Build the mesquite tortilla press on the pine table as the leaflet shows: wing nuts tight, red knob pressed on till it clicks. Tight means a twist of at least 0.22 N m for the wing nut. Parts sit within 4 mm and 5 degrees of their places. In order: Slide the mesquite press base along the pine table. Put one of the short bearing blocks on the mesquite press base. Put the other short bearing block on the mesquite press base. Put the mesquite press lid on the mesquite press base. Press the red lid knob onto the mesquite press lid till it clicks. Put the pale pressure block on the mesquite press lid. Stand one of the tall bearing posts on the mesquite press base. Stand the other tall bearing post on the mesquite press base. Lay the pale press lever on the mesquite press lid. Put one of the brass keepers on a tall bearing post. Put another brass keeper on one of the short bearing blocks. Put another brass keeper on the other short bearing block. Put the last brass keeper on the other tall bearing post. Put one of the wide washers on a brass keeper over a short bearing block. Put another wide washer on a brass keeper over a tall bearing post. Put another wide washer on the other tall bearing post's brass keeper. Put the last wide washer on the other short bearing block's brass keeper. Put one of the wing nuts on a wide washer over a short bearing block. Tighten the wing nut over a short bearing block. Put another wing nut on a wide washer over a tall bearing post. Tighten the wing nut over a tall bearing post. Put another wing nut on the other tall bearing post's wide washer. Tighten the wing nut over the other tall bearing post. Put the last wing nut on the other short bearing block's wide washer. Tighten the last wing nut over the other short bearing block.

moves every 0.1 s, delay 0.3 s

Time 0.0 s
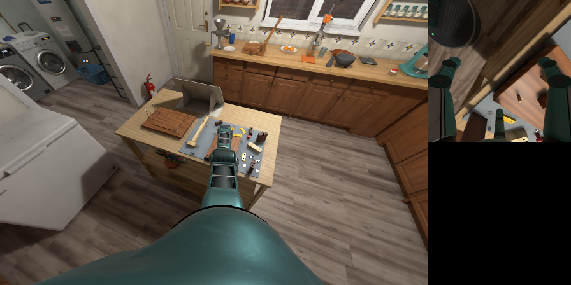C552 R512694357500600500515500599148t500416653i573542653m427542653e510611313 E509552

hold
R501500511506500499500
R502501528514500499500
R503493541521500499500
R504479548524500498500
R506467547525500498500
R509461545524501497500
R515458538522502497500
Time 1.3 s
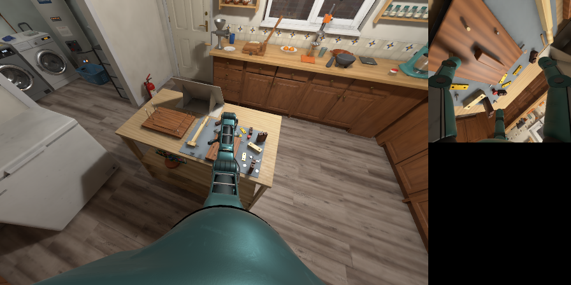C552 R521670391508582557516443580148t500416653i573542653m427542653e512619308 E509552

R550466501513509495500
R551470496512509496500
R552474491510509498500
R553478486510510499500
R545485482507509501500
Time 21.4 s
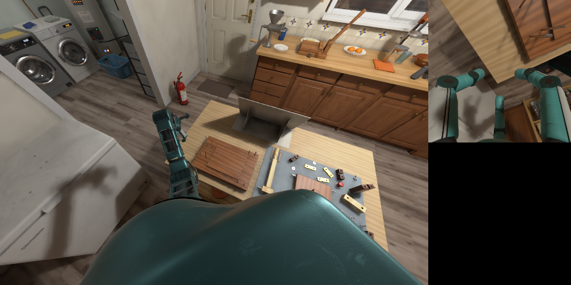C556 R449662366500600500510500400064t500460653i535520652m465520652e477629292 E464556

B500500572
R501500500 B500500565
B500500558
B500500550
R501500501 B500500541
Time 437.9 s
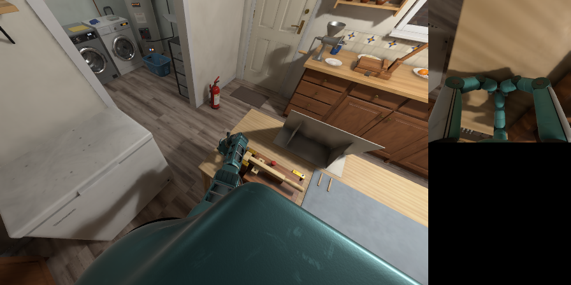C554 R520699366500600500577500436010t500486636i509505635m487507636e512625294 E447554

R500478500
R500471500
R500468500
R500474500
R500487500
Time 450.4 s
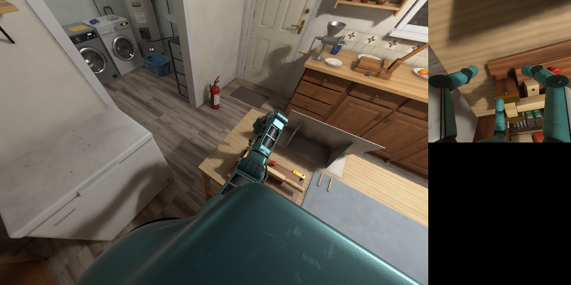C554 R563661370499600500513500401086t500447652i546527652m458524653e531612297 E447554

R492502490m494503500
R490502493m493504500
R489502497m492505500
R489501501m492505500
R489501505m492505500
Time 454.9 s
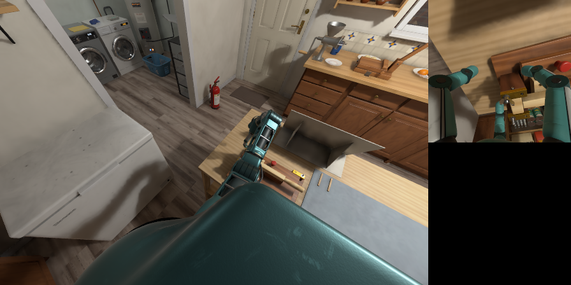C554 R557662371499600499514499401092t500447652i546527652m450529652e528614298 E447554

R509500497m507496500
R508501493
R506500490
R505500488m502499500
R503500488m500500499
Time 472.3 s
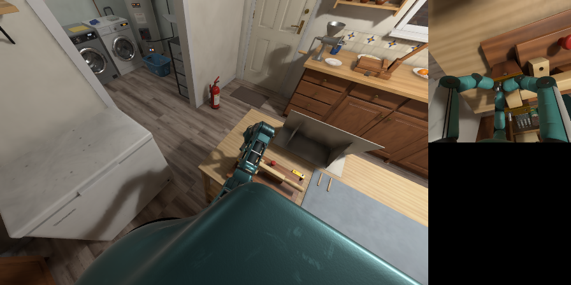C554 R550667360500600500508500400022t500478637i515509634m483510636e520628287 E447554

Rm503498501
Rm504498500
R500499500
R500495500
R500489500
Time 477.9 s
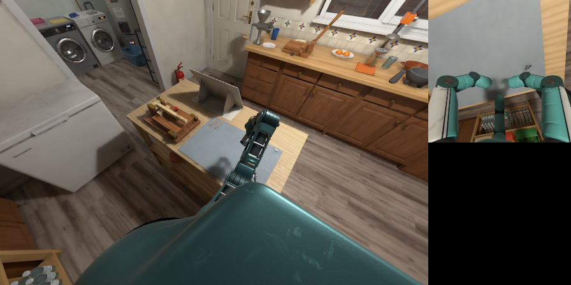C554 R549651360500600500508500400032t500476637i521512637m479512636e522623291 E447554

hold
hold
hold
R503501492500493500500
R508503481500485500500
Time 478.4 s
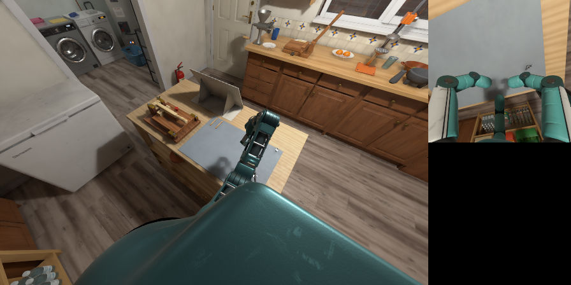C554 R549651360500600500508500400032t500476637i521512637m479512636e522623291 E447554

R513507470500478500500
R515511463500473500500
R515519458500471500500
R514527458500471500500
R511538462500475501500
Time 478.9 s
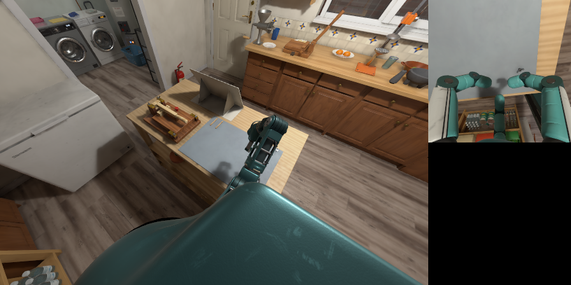C554 R553653351500600500531500405032t500476637i521512637m479512636e525625287 E447554

R508545469499480501500
R505545480499488500500
R503538490500494500500
R502523497
R501509499
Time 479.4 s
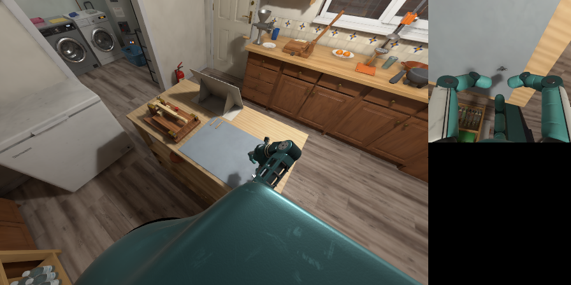C554 R559671333500600500568500427032t500476637i521512637m479512636e527632275 E447554

R500501500
hold
R500501500
R500515500
R501529500499500499500
R500535499
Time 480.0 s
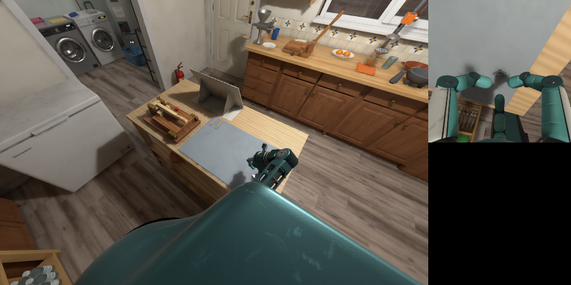C554 R560679331500600500570500429032t500476637i521512637m479512636e526634272 E447554

R500532500
R500524500
R500515500
R500507500
hold
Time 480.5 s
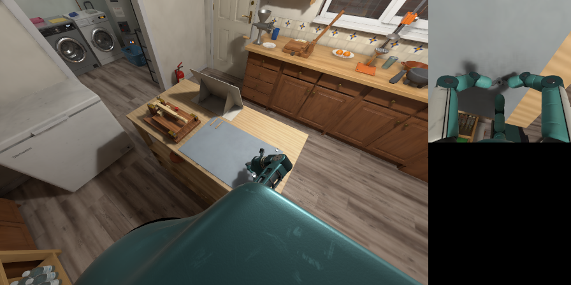C554 R560692331500600499570499429032t500476637i521512637m479512636e526634272 E447554

hold
Rt500502500i497499500m502499500
Rt500504500i496497500m504498500
Rm504498500
Rt500504500i496497500m504498500
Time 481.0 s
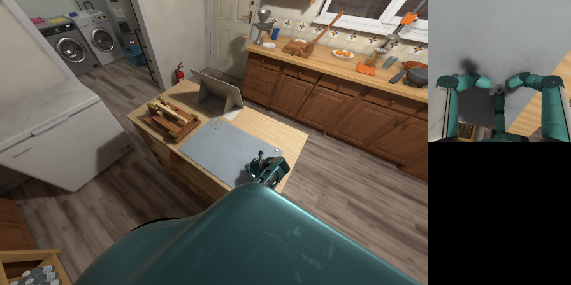C554 R560696331501600499570499429032t500476636i521512637m479512636e526634272 E447554

Rt500503500i496497500m504498500
Rt500503500i496498500m504498500
Rt500503500i496498500m504498500
Rt500504500i496498500m504498500
Rt500504500i496498500m504498500
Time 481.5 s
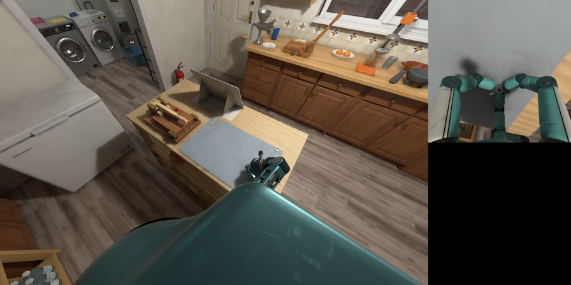C554 R560696331501600499570499429019t500482636i515509636m484509636e526634272 E447554

Rt500504500i501500500m499500500
Rt500504500i501500500
Rt500505500
Rt500500499i498499499m502499499
Rt500500498i495497497m505497497
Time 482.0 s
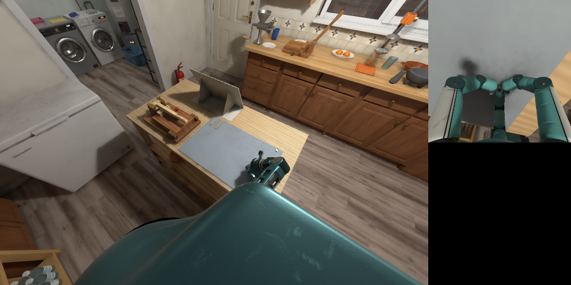C554 R560696331501600499570499429012t500487637i512507637m486508637e526634272 E447554

R500500500t500500498m506497496
R500496500t500502499m505497497
R500491500
R500483500
R501475500
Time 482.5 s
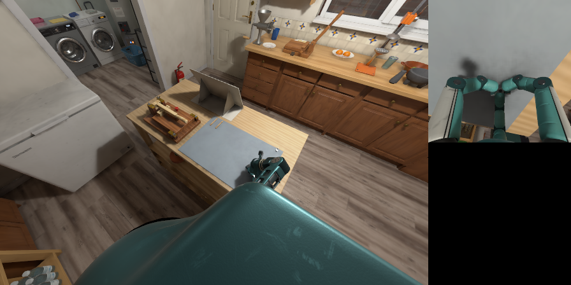C554 R560696331501600499570499429010t500488635i511506636m487508636e526634272 E447554

R502466503502500499500
R504459505503500498500
R506452507504500498500
R507448509504500497500
R506453509504500497500
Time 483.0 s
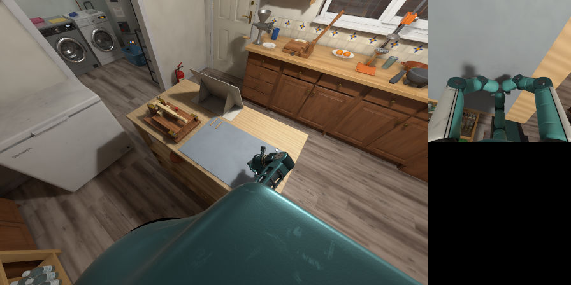C554 R560684332502600501571500429010t500489635i511507636m487508636e526634272 E447554

R504463507503500498500
R502479503
hold
hold
hold
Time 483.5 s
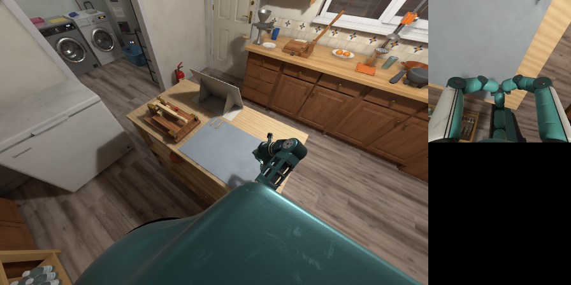C554 R563661336506599508571501429010t500489635i511507636m487508636e529631275 E447554

hold
hold
R500501500
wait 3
B502500500
B507500500
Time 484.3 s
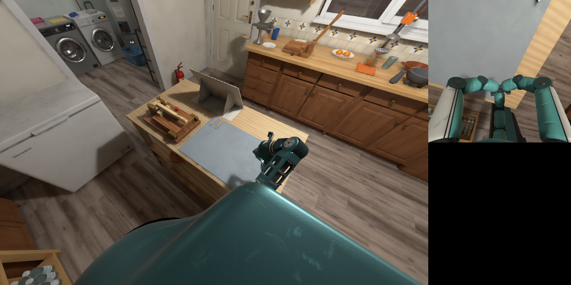C554 R564661336506600508571501429010t500489635i511507636m487508636e530630276 E447554

B515500500
R499500501500500499500 B524500500
B532500500
R497500502 B539500500
B546500500
B553500500
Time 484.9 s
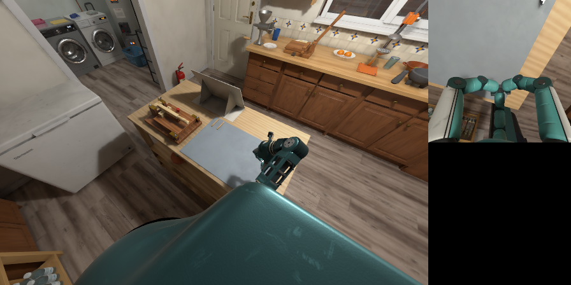C554 R563661336506599508571502429010t500489635i511507636m487508636e529630276 E447554

B558500499
B564500499
B567500500
B571500500
B573500500
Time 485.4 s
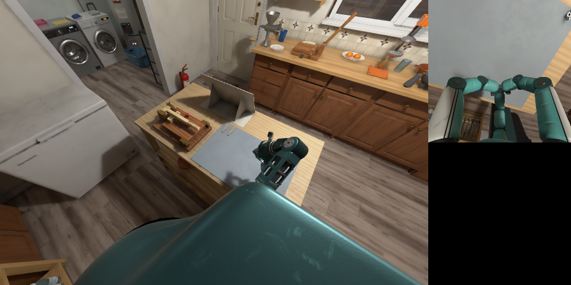C554 R563661336506599508571501429010t500489635i511507636m487508636e529630276 E447554

B574500499
B575500500
B575500500
B573500500
B571500499
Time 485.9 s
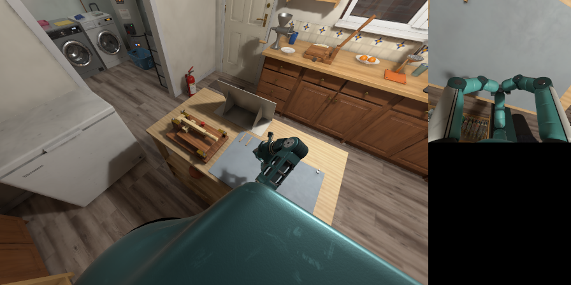C554 R564661336507599508571501429010t500489635i511507636m487508636e530630276 E447554

B567500499
B563500500
B558500500
B552500500
Rm504498498 B545500500
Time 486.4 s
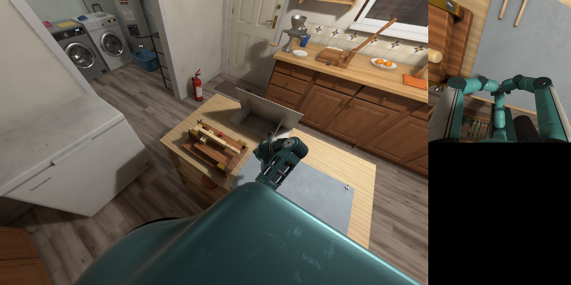C554 R564661335507599508571501429010t500489635i511507636m487508636e530630275 E447554

B539500500
B531500500
B523500499
Rm505498498 B515500500
hold
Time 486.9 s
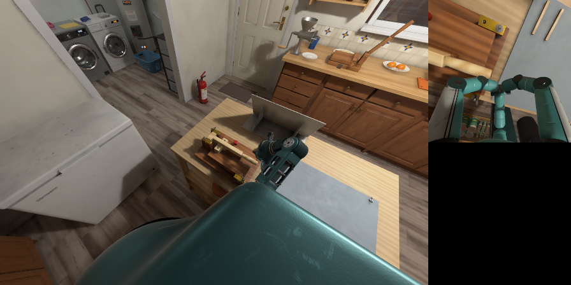C554 R564661335507599508571501429010t500489635i511506636m487508636e530630275 E447554

Ri495497497
hold
hold
Ri496498497
hold
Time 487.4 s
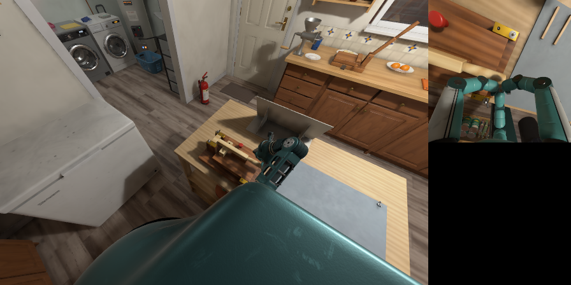C554 R564661335507599508571501429010t500489635i511506636m487508637e530630275 E447554

hold
Rm505497497
hold
hold
hold
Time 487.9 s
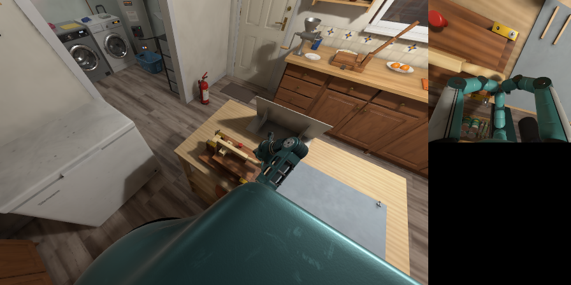C554 R564661336507599508571501429009t500489635i511506636m487508637e530630275 E447554

R488497509499497500500
R475495518499493500500
R462495527498490500500
R455497531498488501500
R450498532497488501500t500501500
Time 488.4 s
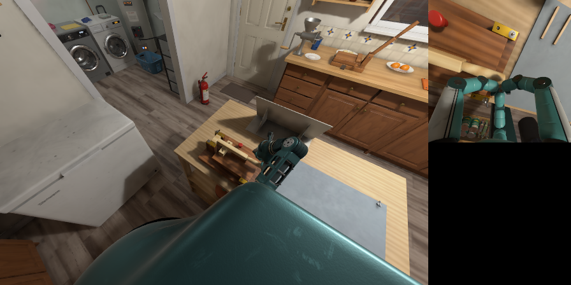C554 R562661337506599508571501430009t500489635i511506636m487508637e529630277 E447554

R449498531498488501500
R447498529498488501500
R447498528498487502500t500501499m505497496
R446499526498487502500i496498498
R446499525499488501500
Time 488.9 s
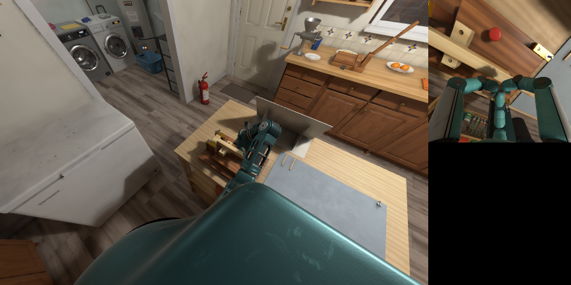C554 R539659352504600504584499446009t500489636i511506636m487508637e521627287 E447554

R445500523499489501500
R446499520499489502500
R453499516499491502500
R464499511499493501500
R480499506
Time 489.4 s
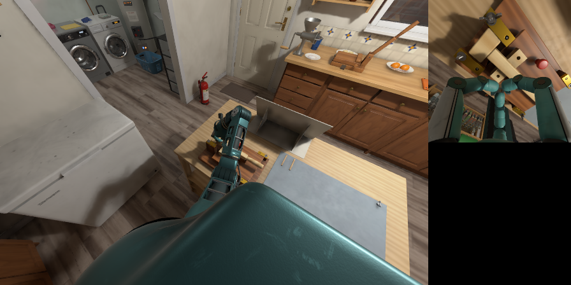C554 R511659365502600501594499465009t500489635i511506636m487507636e509622298 E447554

hold
hold
hold
hold
R497504506500499501500
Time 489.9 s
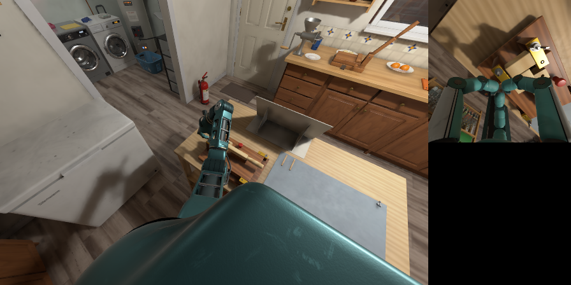C554 R495659370501600500597499475009t500489635i511507636m487507636e503618303 E447554

R494508512
R495510510
R498511504
R500510500
R500508499
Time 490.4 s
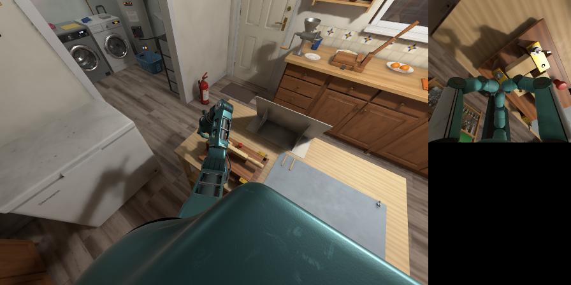C554 R494660372500600500597500476009t500489635i511507636m487507636e502616304 E447554

hold
Rm505498498
hold
hold
R500497500i496497497
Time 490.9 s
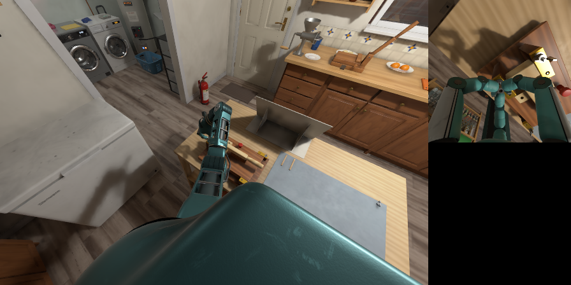C554 R494664374500600500597500476009t500489635i511507636m487507636e502616305 E447554

R500492499
R499492500
hold
hold
hold
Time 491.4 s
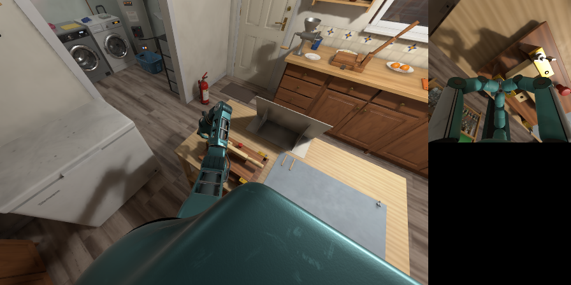C554 R494663373500600500597500476009t500489635i511506636m487507636e502616305 E447554

R503494494
R505489489m505497497
R504491490
hold
hold
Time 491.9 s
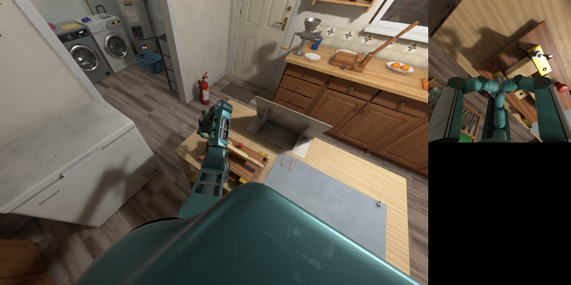C554 R495660372500600500597500476009t500489635i511506636m487507636e502617304 E447554

hold
hold
hold
R497504505500501499500
R494508510
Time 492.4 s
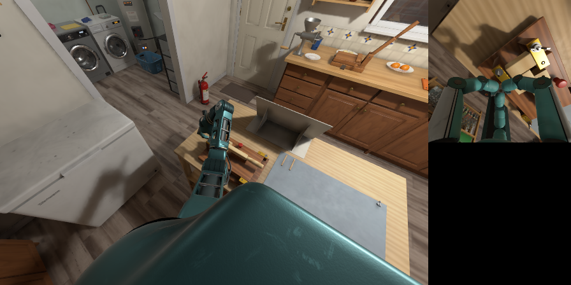C554 R495659370500600500597500476009t500489635i511506636m487507636e503618303 E447554

R495510509
R498509504
R500508501
R500508499
hold
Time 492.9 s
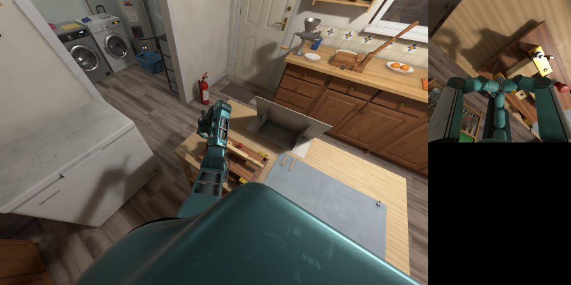C554 R494662373501600500597499475009t500489635i511506636m487507636e502616304 E447554

hold
hold
R500502500
R500504500
R500506500
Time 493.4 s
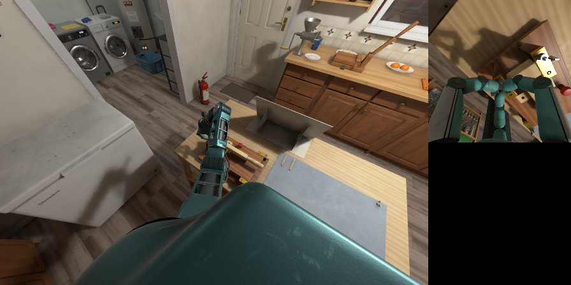C554 R494664373501600500597499475009t500489635i511506636m487507636e502617304 E447554

R500505500500502500500
R500503500500511500500
R500501501500521500500m505497496
R501500501500526500500
R501500500500527500500
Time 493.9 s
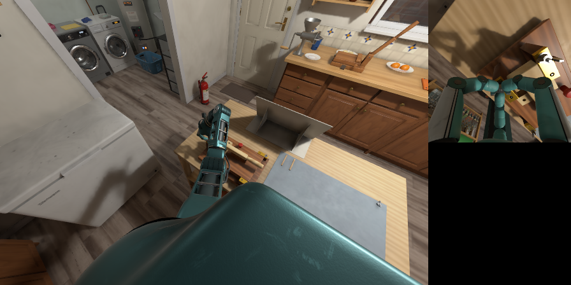C554 R494667373500600500596499473009t500489635i511506636m487507636e502617304 E447554

R500500500501527500500
R500500500501527500500i497498498
R500500500500527500500
R500500500500526500500
R500500500500517500500
